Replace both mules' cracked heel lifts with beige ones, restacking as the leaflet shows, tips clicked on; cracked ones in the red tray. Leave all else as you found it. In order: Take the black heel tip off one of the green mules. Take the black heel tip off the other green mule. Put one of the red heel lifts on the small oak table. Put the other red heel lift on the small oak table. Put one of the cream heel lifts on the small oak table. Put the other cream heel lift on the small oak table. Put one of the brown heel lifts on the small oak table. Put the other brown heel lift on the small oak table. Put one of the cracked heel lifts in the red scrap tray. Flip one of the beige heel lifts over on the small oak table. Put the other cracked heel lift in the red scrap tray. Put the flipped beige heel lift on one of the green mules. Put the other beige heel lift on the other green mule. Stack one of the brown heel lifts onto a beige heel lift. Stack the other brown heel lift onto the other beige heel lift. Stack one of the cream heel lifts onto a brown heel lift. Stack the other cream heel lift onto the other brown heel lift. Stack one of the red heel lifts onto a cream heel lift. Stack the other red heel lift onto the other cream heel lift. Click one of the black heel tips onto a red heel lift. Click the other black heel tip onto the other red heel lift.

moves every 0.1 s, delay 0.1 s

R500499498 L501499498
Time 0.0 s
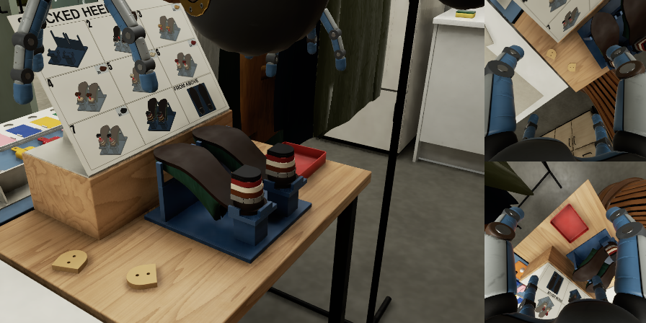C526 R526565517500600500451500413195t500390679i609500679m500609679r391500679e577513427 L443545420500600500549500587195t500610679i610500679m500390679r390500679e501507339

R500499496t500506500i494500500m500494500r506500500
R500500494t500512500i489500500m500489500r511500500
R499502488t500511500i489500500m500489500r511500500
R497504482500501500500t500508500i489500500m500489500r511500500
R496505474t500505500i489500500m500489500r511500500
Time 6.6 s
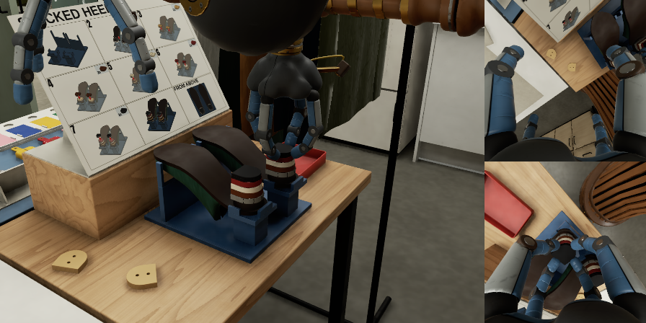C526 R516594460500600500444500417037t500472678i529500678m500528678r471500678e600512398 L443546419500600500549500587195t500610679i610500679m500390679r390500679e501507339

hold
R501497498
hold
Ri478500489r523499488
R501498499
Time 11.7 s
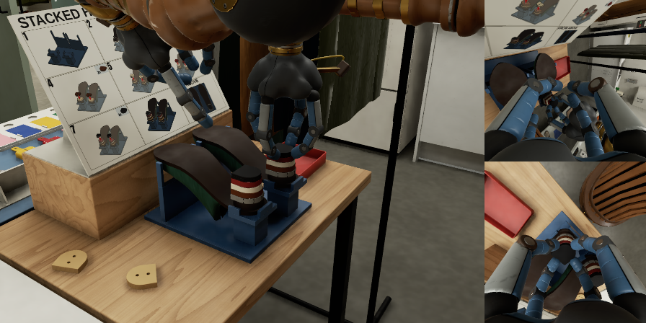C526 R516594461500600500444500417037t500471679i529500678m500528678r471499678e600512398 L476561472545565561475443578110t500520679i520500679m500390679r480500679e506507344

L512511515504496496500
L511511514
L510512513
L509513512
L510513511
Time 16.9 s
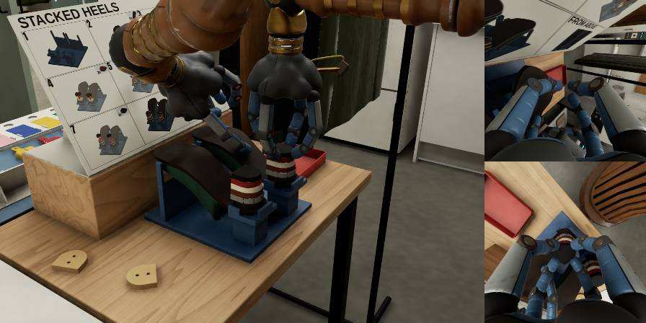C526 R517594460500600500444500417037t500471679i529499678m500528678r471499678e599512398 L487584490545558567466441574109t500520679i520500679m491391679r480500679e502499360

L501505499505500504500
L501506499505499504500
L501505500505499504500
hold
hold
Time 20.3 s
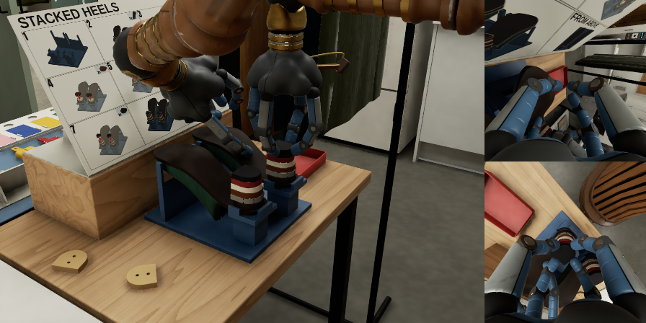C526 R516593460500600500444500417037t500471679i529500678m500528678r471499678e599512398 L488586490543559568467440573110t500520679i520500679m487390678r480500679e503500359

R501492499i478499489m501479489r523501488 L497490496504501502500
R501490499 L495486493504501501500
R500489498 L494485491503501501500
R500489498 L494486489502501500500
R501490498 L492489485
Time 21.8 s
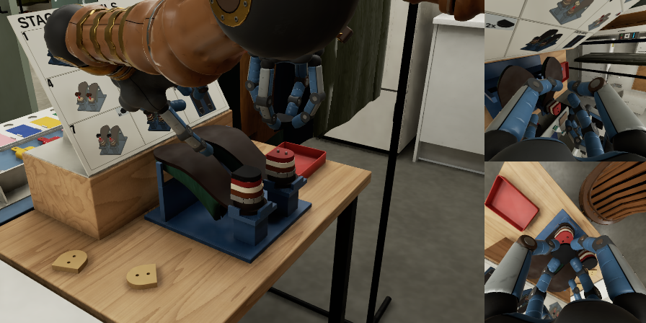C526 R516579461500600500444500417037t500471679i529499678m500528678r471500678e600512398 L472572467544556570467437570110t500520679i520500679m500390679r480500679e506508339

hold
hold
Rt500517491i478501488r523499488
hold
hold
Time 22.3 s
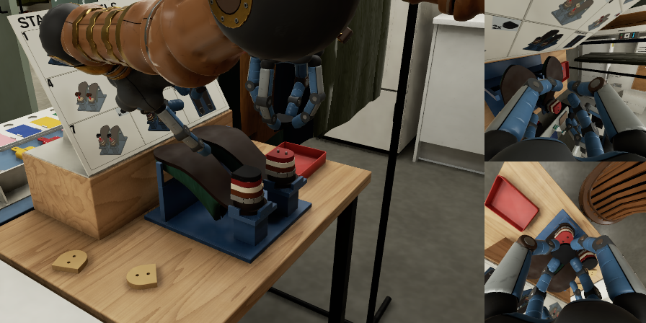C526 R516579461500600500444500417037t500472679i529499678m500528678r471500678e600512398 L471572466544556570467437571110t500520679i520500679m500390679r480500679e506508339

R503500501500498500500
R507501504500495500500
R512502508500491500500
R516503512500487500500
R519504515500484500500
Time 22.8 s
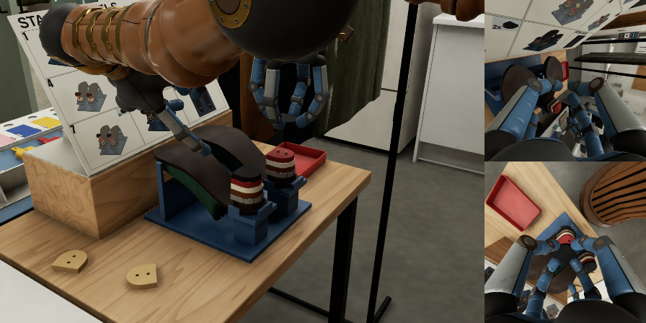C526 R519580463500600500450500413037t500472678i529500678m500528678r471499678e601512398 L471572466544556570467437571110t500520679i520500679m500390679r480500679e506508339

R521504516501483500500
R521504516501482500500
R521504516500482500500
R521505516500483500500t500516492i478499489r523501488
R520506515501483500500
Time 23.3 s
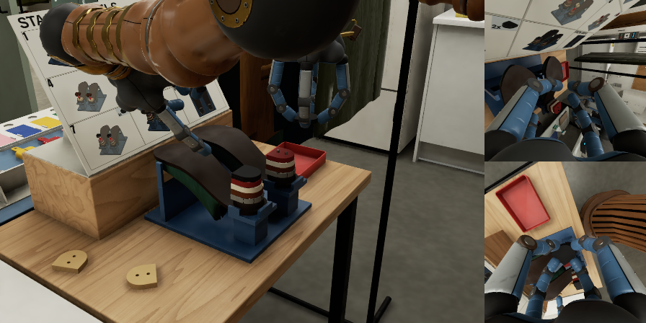C526 R530582472500600499481499402037t500472678i529500678m500528678r471499678e604512399 L471572466544556570468437571110t500520679i520500679m500390679r480500679e506508339

R519508514501483500500
R518510512501483499500
R515513510501486500500
R513516509500489500500
R512523508e495501502
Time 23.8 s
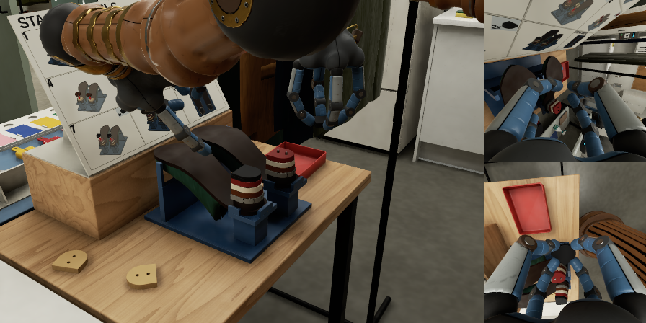C526 R541589481500600500515500401037t500472678i529500678m500528678r471500678e606511400 L471572466544556570468437571110t500520679i520500679m500390679r480500679e506508339

R510530507501499500500
R508535505
R505537503
R503533502
R502527500
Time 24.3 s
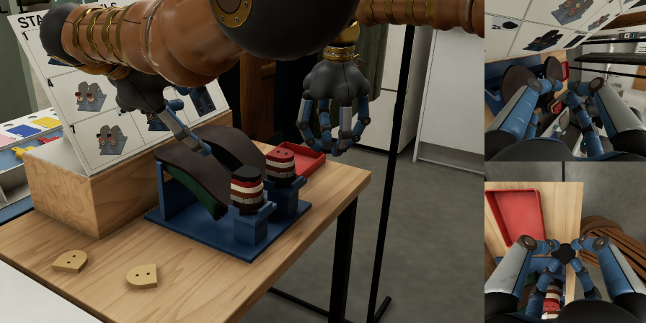C526 R545606485500600499518499402037t500472678i529500678m500528678r471500678e603512402 L471572466544556570468437571110t500520679i520500679m500390679r480500679e506508339

R502521499
R501516499
R501514499
R500514499
R501515499
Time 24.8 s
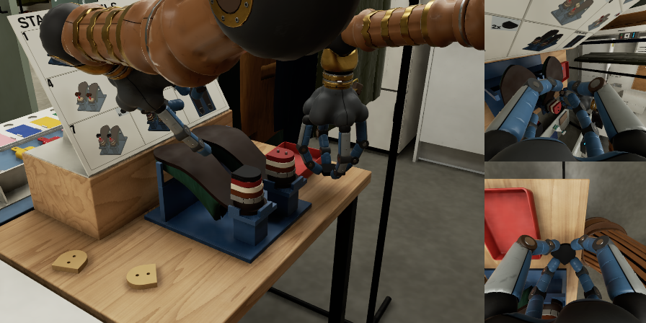C526 R545618486500600500518500402037t500472678i529500678m500528678r471500678e601513404 L471572466544556570468437571110t500520679i520500679m500390679r480500679e506508339

R501514499
R500511499
R500507499
hold
R500500499
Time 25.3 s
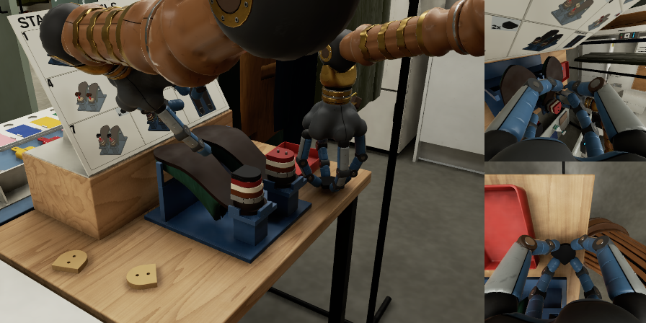C526 R545625486500600500518500402037t500472678i529500678m500528678r471500678e599513406 L471572466544556570468437571110t500520679i520500679m500390679r480500679e506508339

hold
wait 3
R501500498
R501501498
hold
R500500499
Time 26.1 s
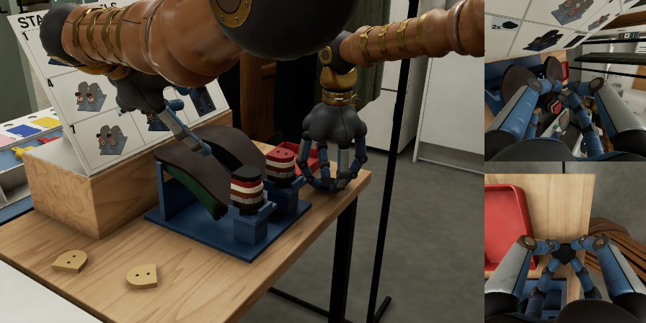C526 R545626485500600500518500402037t500472678i529500678m500528678r471500678e599513406 L471572466544556570468437571110t500520679i520500679m500390679r480500679e506508339

R500500499500499500500
R501500499
R501501499500500500500
hold
R500500498
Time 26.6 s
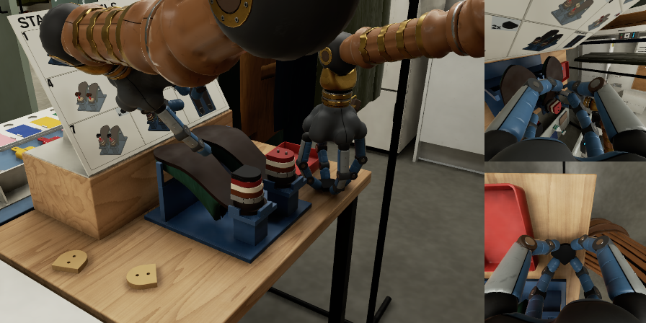C526 R545627486500600500519500402037t500472678i529500678m500528678r471500678e598513407 L471572466544556570468437571110t500520679i520500679m500390679r480500679e506508339

R500500498
hold
R500500499
R500501499
R500499499
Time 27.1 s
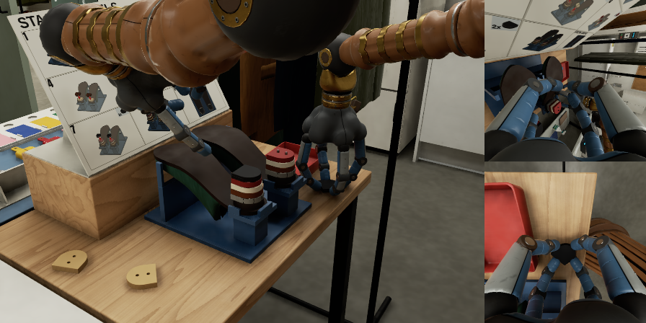C526 R545627486500600500518500402037t500472678i529500678m500529678r471500678e598513407 L471572466544556570468437571110t500520679i520500679m500390679r480500679e506508339

hold
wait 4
Rt500513494i482500492m500482492r519501491 L501502498
Rt500505498i493500497m500493497r507500497 L500506498
Rt500499500i501500500m500501500r499500500 L500509498499500499500
R501499499t500499500r499500500 L500510498
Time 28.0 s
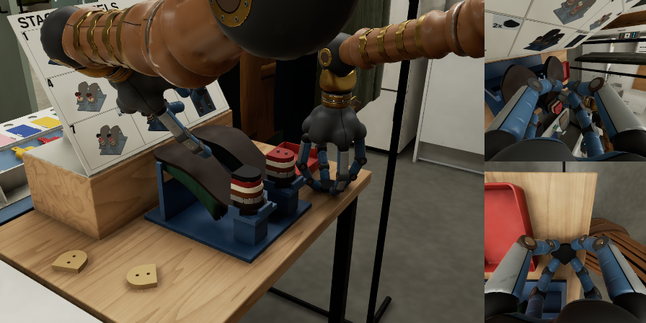C526 R545627486500600500519500402038t500472678i529500679m500529679r471500678e598513407 L471573466544556570468437571110t500520679i520500679m500390679r480500679e506508339

R501496499t500498500i501500500m500501500r499500500 L500511499499500500500
R501492498t500498499i502500499m500502499r498500499 L501512498498500500500
R501485498t500495499i505500499m500505499r495500499 L501511498
R500478499t500493500i508500500m500507500r493500500 L500509499499499499500
R498472498500501500500i506500501 L500506499
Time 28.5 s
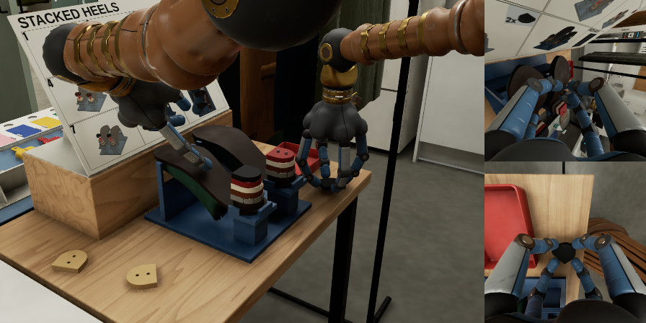C526 R546624485500600500519500402045t500468678i533500678m500532678r467500678e600513405 L471580466545557569467439572110t500520679i520500679m500390679r480500679e504507342

R497468496500502500500 L500503498500500501500
R495464493500505500500 L500503498
R492461491500508500500t500499500m500501500 L500503498
R490460489499510500500 L500503498501500501500
R488460488499511500500 L501503499
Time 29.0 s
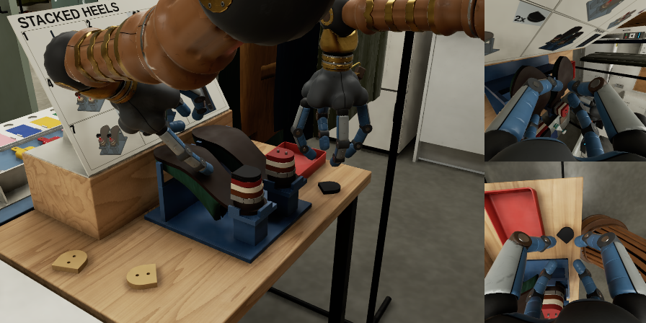C526 R543605483500600501511501401056t500462679i538500679m500538679r462500679e605512401 L471582466545558568466440573109t500520679i520500679m497391679r480500679e503506343

R487464485499511500500 L501504499
R485470482499510500500 L501504499502500502500
R482477479499511499500 L500505499
R479482476499512499500 L501505499
R475489471500513500500 L500505499503499502500
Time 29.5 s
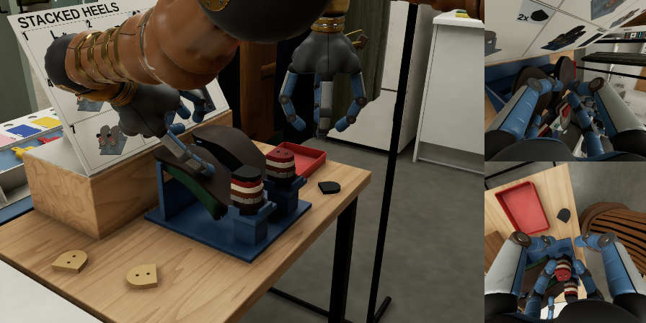C526 R535587474500600500490500400057t500461679i538500679m500539679r462500679e606511398 L471584466545558568467440573108t500520679i520500679m492392679r480500679e503506344

R473494468500513500500e495500495 L500505499503499503500
R472498467499513500500 L501506499
R471499467499513501500 L501506500504500503500
R471499467500513500500 L501507500
R472499467500513500500 L501507500505500504500
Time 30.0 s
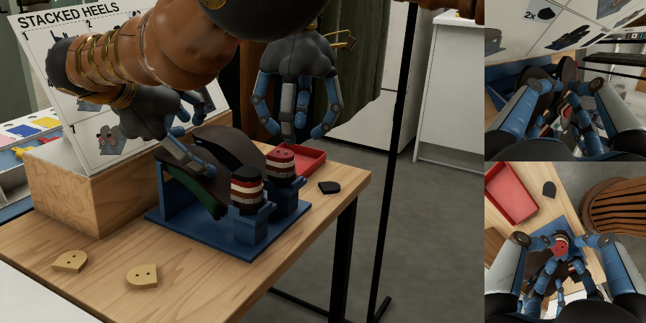C526 R520584457500600500465500406057t500461679i538500679m500539679r462500679e605511396 L471585465545558568467441573107t500520679i520500679m488394679r480500679e502506344

R474499469499512501500 L501507501
R477499471499510501500 L501507501
R481500476499508500500
R484501482499506500500
R486503488
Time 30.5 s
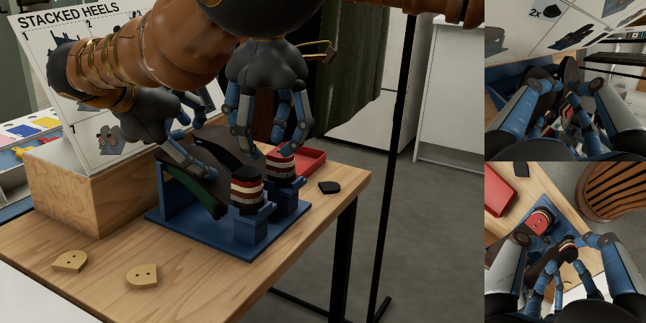C526 R507584441500600500446500416057t500461679i538500679m500539679r462500679e601512397 L471587465545558568467441573107t500520679i520500679m485393679r480500679e502505345

R488505491
R491505493500500501500 L501503501505500504500
R494504495
hold
hold
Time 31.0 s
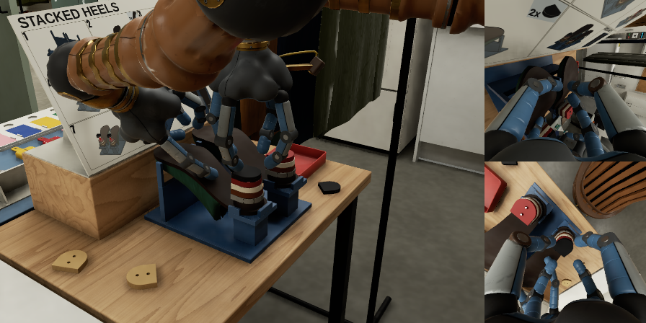C526 R500586436500600500444500417057t500461679i538500679m500539679r462500679e598512400 L471587465544559568467440573108t500520679i520500679m485393679r480500679e502506344

hold
hold
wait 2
R500502500
R500505500
R500508500
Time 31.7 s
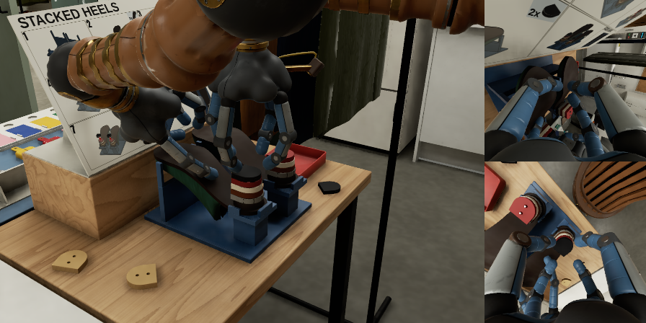C526 R500587436500600500444500417057t500461679i538500679m500539679r462500679e598512400 L471587465544559568467440573107t500520679i520500679m485393679r480500679e502506344

R501511501
R501511501
R500510501
R500508501
R501505500
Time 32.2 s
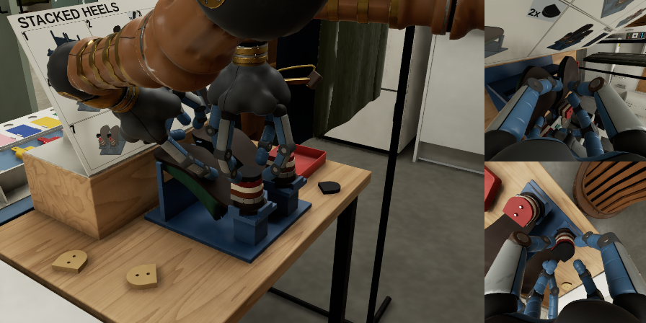C526 R500593437500600500444500417057t500461679i538500679m500539679r462500679e597513400 L471587465544559568467440573108t500520679i520500679m485393679r480500679e502506344

R501502500
hold
hold
Rt500502500i497500500m500498500r502500500
Rt500504500i495500500m500496500r504500500
Rt500504500i495500500m500496500r504500500
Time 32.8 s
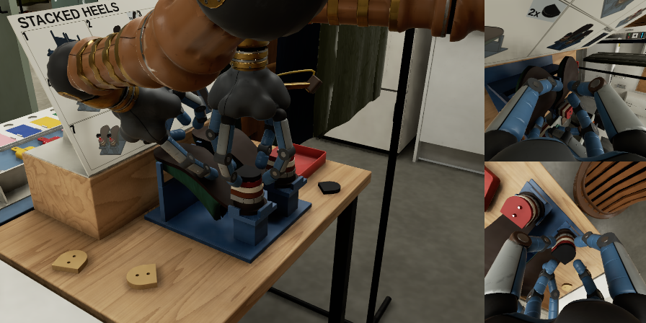C526 R500594437500600500444500417056t500462679i537500679m500538679r462500679e597513400 L471587465544559568467440573108t500520679i520500679m485393679r480500679e502506344

Rt500504500i495500500m500496500r504500500
Rt500504500i495500500m500496500r504500500
Rt500504500i495500500m500496500r504500500
Rt500504500i494500500m500495500r505500500
Rt500504500i499500499m500495500r505500500
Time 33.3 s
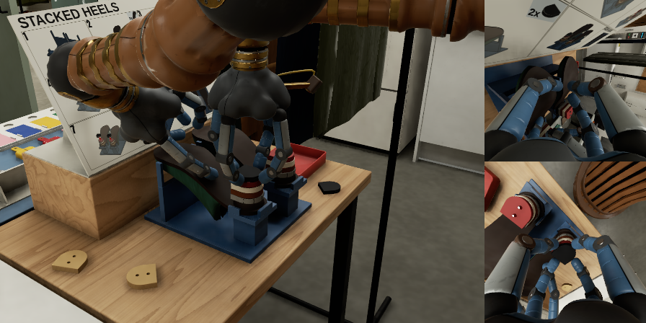C526 R500594437500600500444500417043t500469679i531500679m500532679r468500679e597513400 L471587465544559568467440573108t500520679i520500679m485393679r480500679e502506344

Rt500504500i500500499m499500500r499500500
Rt500503499i492500497m500495498r505500498
Rt500508496i483500493m500486493r514500493
Rt500510494i480500491m500482491r518500491
hold
R500500500t500510495i481501491
Rt500512494i479501490m500481491r519500491
Rt500513493i476501488m500479489r522500489
Rt500514493m500478489r523500489
hold
R500499500i476501487
R500498500
hold
R500497500
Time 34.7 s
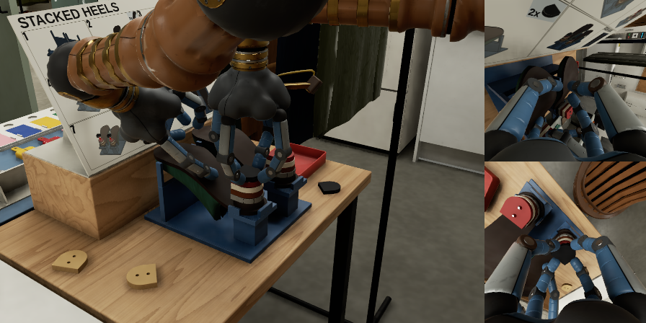C526 R500594437500600500444500417037t500472678i528500679m500529678r471500678e597513400 L471587465544559568467440573108t500520679i520500679m485393679r480500679e502506344

hold
R500496500
hold
R501498499
hold
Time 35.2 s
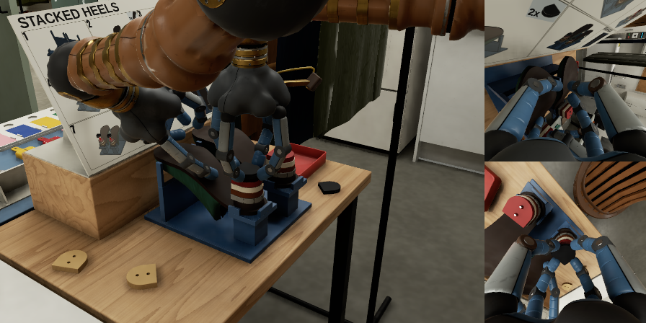C526 R500593437500600500444500417037t500472678i528500679m500529678r470500678e597513400 L471587465544559568467440573108t500520679i520500679m485393679r480500679e502506344

R501499500
R501499500
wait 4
R501497499i476501488r523501488 L500501500
R501494499 L499497499504500503500
R500489500 L498492497503500502500
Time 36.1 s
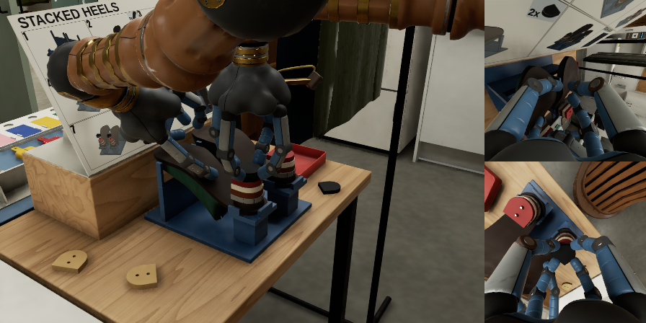C526 R500592437500600500444500417037t500472678i528500679m500529678r470500678e598513400 L471586465544559568467440573108t500520679i520500679m485392679r480500679e502506344

R500485499 L497487496503500501500
R501483498 L495485495502501500500
R501483498 L494483494501501500500
R500483499 L496482493
R501484499 L496481492
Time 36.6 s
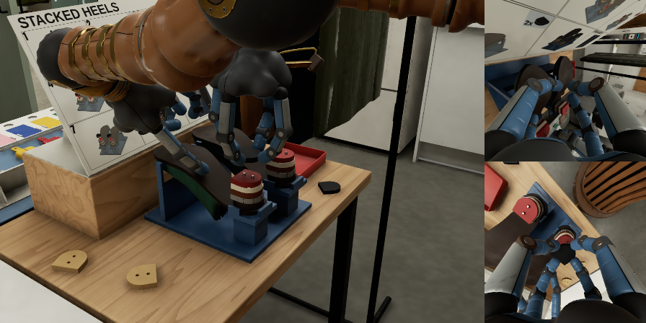C526 R500584437499600500444500417037t500472678i528500679m500529678r470500678e598512400 L469580464545558569466440572111t500520679i520500679m500390679r480500679e504507341

R501488500 L496481492500501500500
R501493500 L496483493
R500496500 L496487495
L497492497
hold
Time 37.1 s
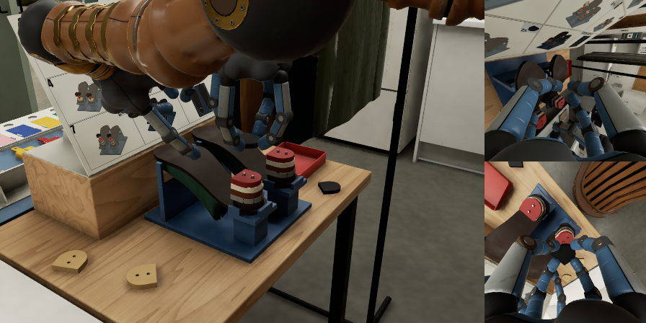C526 R500579437500600500444500417037t500472678i528500679m500529678r470500678e598512400 L466571460545558568467440573110t500520679i520500679m500390679r480500679e505508338

hold
L501499499
hold
hold
Ri477502488r524501487
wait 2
R503500501500499500500 Lt500518500i520500500m500568501r480500500
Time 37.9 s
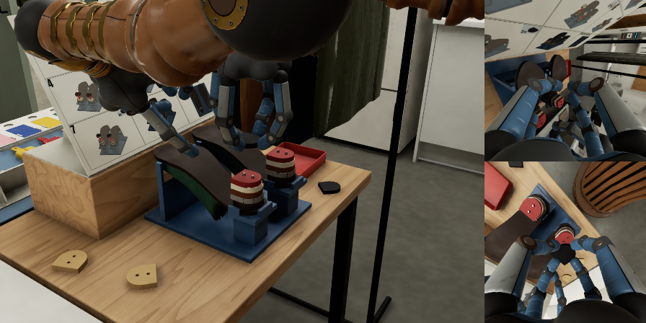C526 R500579437500600500444500417037t500472678i528500679m500529678r471500678e598512400 L466570460545558568466440573110t500520679i520500679m500390679r480500679e505508338

R507500505500497500500e499500497
R511500510500495500500 Lt500516500m500554496
R515500515500493500500 L501499498t500507500
R521501522500490500500 L502499496499501502500
R526501527501488500500 L503500493498503504500
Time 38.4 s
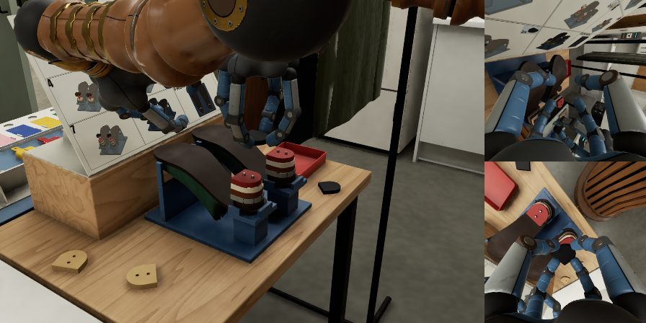C526 R505579442500600500450500413037t500472678i528500679m500529678r471500678e600512398 L466570460545557568466440573062t500539679i539500679m500457679r461500679e505508338

R530502531501486500500 L505500489495506506500m500501500
R532502535500484500500 L507500485493508509500
R534501536500484499500 L507500482493509511500
R534502535501484499500 L507499481492510511500
R533505533501484500500 L507499481492510511500
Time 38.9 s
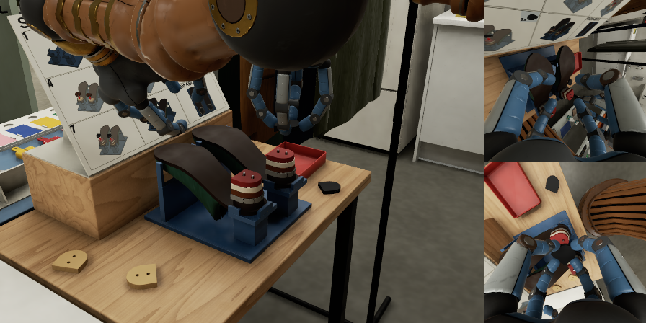C526 R521580460500600499476499403037t500472678i528500679m500529678r471500678e604511398 L468571453543570557483444581061t500540679i540500679m500459679r460500679e507509335

R531508531501484500500e500500501 L507500481492510512500
R528514527501486500500 L508500481492511512500
R524520523501489500500 L508499482492511511500
R521527519501490499500 L508500482491510511500
R519532516501491499500 L509501483491510511500
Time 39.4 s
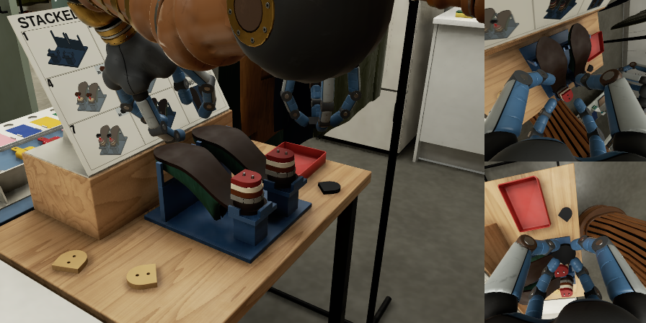C526 R537587477500600499504499400037t500472678i528500679m500529678r471500678e605511399 L472571443535586538511456589061t500540679i540500679m500460679r460500679e510510333

R516532513501493500500 L511502485492511511500
R512528510501494500500 L513503488492510511500
R508523506501496500500 L515504491493508510500
R506519503501498500500 L517506493494507508500
R503517501 L520508496495506507500
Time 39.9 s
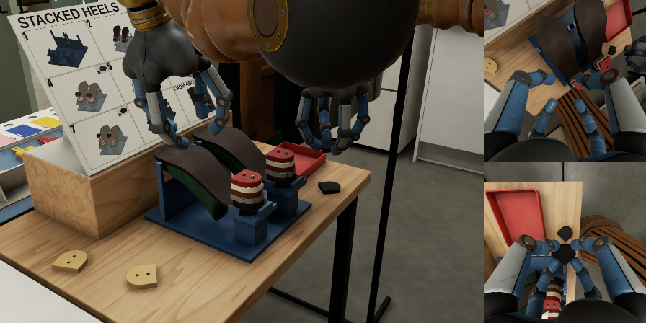C526 R545604485500600499517499402037t500472678i528500679m500529678r471500678e603512402 L477573435521596519535474590061t500540679i540500679m500460679r460500679e514511331

R502516500 L522509499496506506500
R501516500 L524510501496506506500
R501516500 L523510502495505506500
R501516499 L524510503495505506500
R500517499 L523509504496505507500
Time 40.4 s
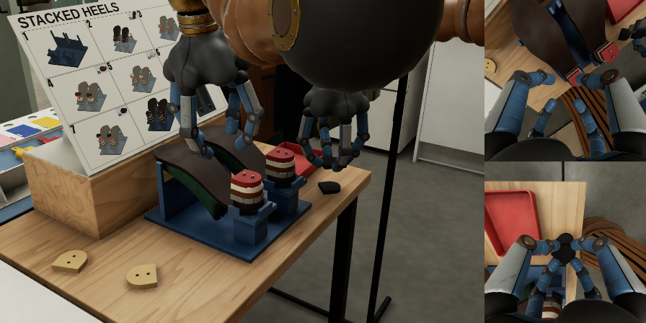C526 R546615486501600499518499402037t500472678i528500679m500529678r471500678e601513404 L490579435510599507548489587061t500540679i540500679m500460679r460500679e517511332

R500516499 L522509502497505506500
R501515498 L520508501497505505500
R500512498 L514506500498503504500
R500508499 L509504500499502502500
R500503499 L504501500
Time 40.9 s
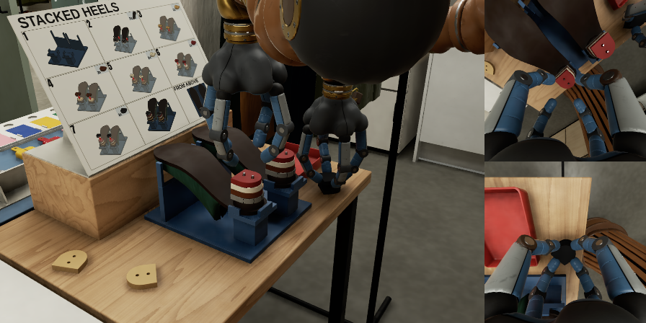C526 R546623486501600499518499402037t500472678i528500679m500529678r471500678e599513406 L499584437500600501555499583061t500540679i540500679m500460679r460500679e519511333

hold
L501499498500500500500
hold
hold
Ri477501489m500477488r524502487
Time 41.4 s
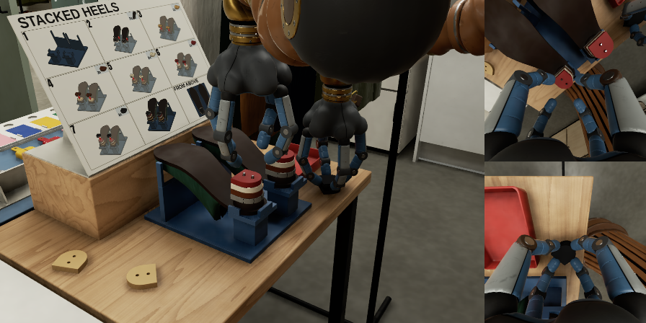C526 R546624486501600500518500402037t500472678i528500679m500529678r471500678e599513406 L501584437500600500556500583061t500540679i540500679m500460679r460500679e519511334

hold
hold
R500500499
hold
R500500498
